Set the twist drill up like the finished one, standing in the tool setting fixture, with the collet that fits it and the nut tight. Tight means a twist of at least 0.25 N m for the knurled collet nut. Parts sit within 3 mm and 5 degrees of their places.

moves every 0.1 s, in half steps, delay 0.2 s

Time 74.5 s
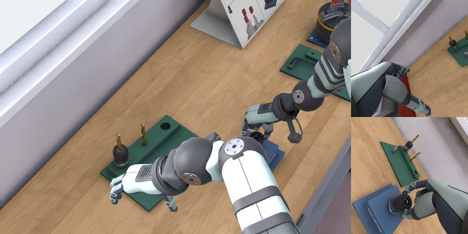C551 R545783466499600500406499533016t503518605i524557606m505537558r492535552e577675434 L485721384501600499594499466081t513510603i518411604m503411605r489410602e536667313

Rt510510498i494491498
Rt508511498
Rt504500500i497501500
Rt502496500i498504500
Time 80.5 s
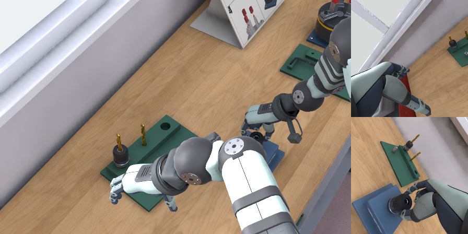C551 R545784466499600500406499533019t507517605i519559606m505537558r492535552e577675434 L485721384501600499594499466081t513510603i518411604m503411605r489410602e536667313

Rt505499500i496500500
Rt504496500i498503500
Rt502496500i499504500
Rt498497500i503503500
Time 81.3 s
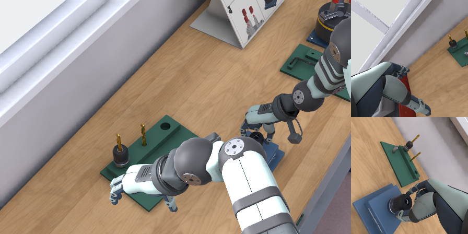C551 R545783466499600500406499533027t510511605i518564606m505537558r492535552e577675434 L485721384501600499594499466081t513510603i518411604m503411605r489410602e536667313

Rt500510500i501491499
Rt505511500i495489499
Rt507511499i494490498
Rt508507500
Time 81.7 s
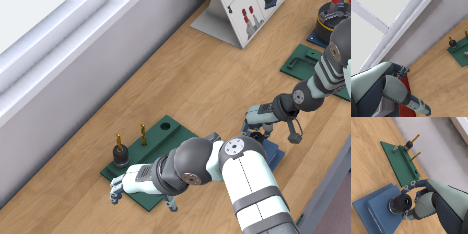C551 R545784466499600500406499533014t499520605i529556605m505537558r492535552e577675434 L485721384501600499594499466081t513510603i518411604m503411605r489410602e536667313

Rt509506500i494492498
Rt510506500i493493498
Rt511506499i493493498
Rt511507498i492493497
Rt511508498i492492497
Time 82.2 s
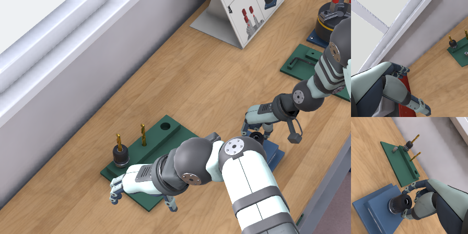C551 R545784466499600500406499533015t502519605i525557606m505537558r492535552e577675434 L485721384501600499594499466081t513510603i518411604m503411605r489410602e536667313

Rt511509498i493491497
Rt510510498i495490498
Rt507511498
Rt503499500i498502500
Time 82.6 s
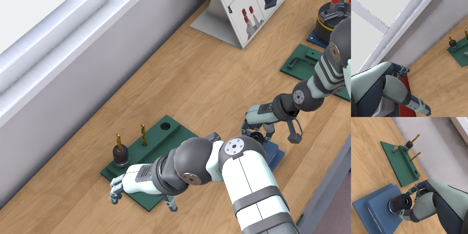C551 R545784466499600500406499533020t511515605i516559605m505537558r492535552e577675434 L485721384501600499594499466081t513510603i518411604m503411605r489410602e536667313

Rt502496500i499505500
R500498497t499496500i500505500
Rt493498500i507502500
Rt486501500i513498500
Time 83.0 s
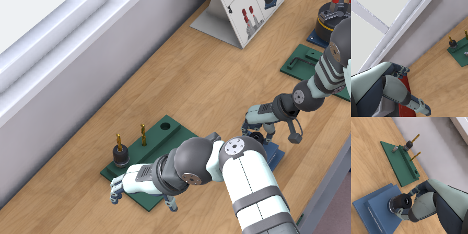C551 R545784466499600500406499533024t516514605i512562605m506537558r492535552e577675434 L485721384500600499594499466081t513510603i518411604m503411605r489410602e536667313

Rt483505500i516495500
Rt488507500i511494500
Rt496509500i503492500
Rt504511500i497490499
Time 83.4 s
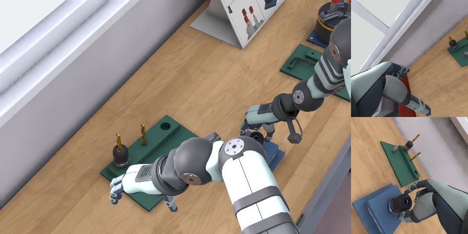C551 R545784466499600500406499533024t503513605i525562606m505537558r492535552e577675434 L485721384501600499594499466081t513510603i518411604m503411605r489410602e536667313

Rt507512499i494489497
Rt509508500i495491498
Rt508507500
Ri495492498
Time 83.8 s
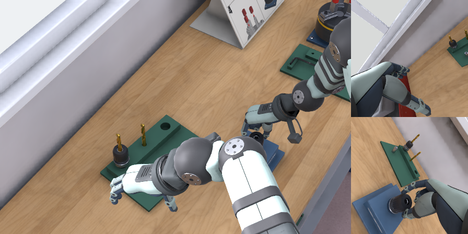C551 R545784466499600500406499533013t499521605i528556605m505537558r492535552e577675434 L485721384501600499594499466081t513510603i518411604m503411605r489410602e536667313

Rt508507500
Ri495491497
Rt508507499i495492497
Rt508507499
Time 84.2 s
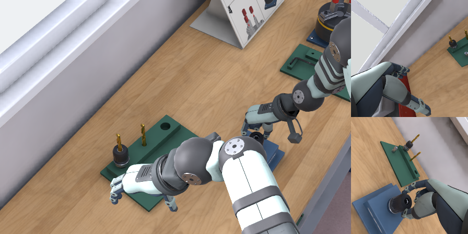C551 R545784466499600500406499533015t501520605i526557606m505537558r492535552e577675434 L485721384501600499594499466081t513510603i518411604m503411605r489410602e536667313

Rt508507499i495492498
hold
Rt501499500i500501500
Rt498496500i502503500
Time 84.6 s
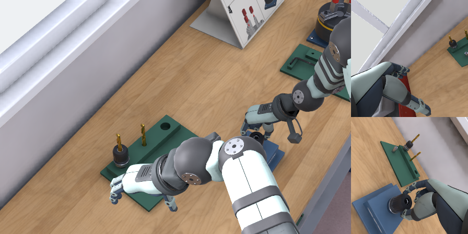C551 R545784466499600500406499533016t503519605i524558605m505537558r492535552e577675434 L485721384501600499594499466081t513510603i518411604m503411605r489410602e536667313

Rt498496500i502503500
Rt498498500i503501500
Rt497500500i504499500
Rt495502500i504498500
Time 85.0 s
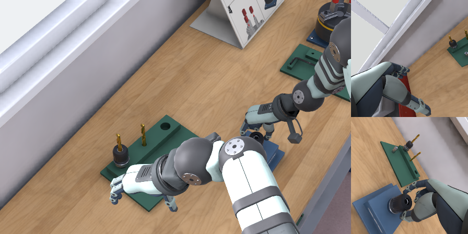C551 R545784466499600500406499533022t502515605i525561606m505537558r492535552e577675434 L485721384500600499594499466081t513510603i518411604m503411605r489410602e536667313

Ri504498500
Rt499505500i500496499
Rt504508500i497492499
Rt507511500i494489498
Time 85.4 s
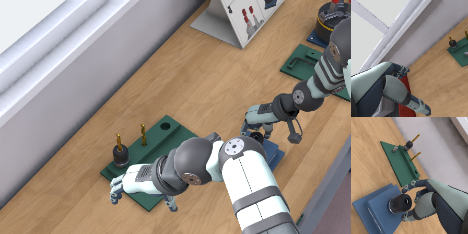C551 R545784466499600500406499533019t497516605i530559606m505537558r492535552e577675434 L485721384501600499594499466081t513510603i518411604m503411605r489410602e536667313

Rt509508500i494491498
hold
Ri495492498
hold
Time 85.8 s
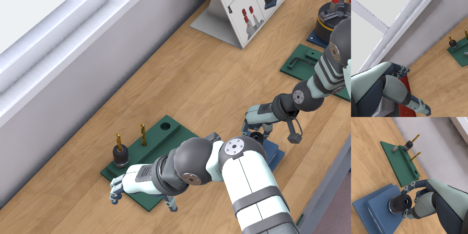C551 R545784466499600500406499533013t500521605i528555605m505537558r492535552e577675434 L485721384501600499594499466081t513510603i518411604m503411605r489410602e536667313

hold
Ri496492498
hold
Rt507507500
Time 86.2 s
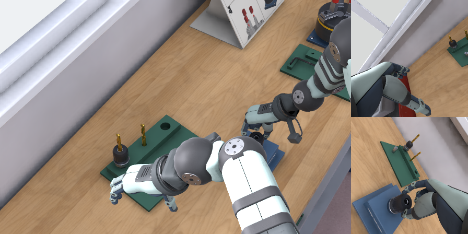C551 R545784466499600500406499533014t501520605i527556605m505537558r492535552e577675434 L485721384501600499594499466081t513510603i518411604m503411605r489410602e536667313

Ri496492498
Rt505509499i496491498
Rt502505500i498495499
Rt498499500i502501500
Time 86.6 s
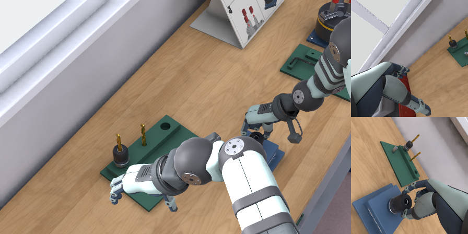C551 R545784466499600500406499533015t501519605i526556605m505537558r492535552e577675434 L485721384501600499594499466081t513510603i518411604m503411605r489410602e536667313

Rt497496500i503503500
Rt500495500i500505500
Rt506494500i494506500
Rt512495500i488505500
Rt513496500i487504500
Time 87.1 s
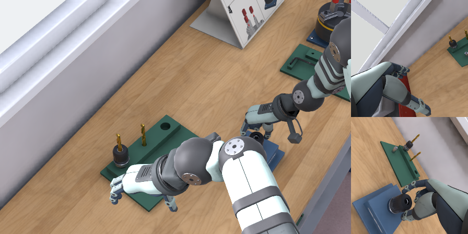C551 R545784466499600500406499533021t499516605i528560606m505537558r492535552e577675434 L485721384501600499594499466081t513510603i518411604m503411605r489410602e536667313

Rt498501500i501500500
Rt501501500i497502500m500499503r500499502
Rt503501499i497502500m500499504r500499503
Ri494502499
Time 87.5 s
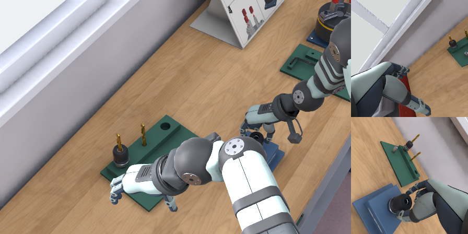C551 R545784466499600500406499533026t508512605i519564606m505537559r492535552e577675434 L485721384501600499594499466081t513510603i518411604m503411605r489410602e536667313

Rt503504499
Rt500505500i498496500
Rt500501500
Rt500499500i500495500
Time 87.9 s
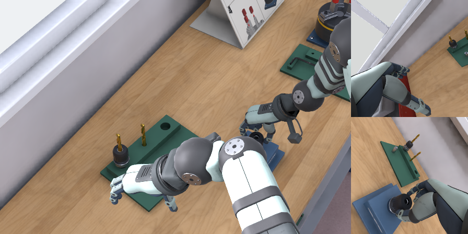C551 R545784466499600500406499533025t513514604i513566605m505536562r492534555e577675434 L485721384501600499594499466081t513510603i518411604m503411605r489410602e536667313

Ri500495500
Ri500495500
Rt500502500i500499500
Rt501507499i501496499m500500499r500500499
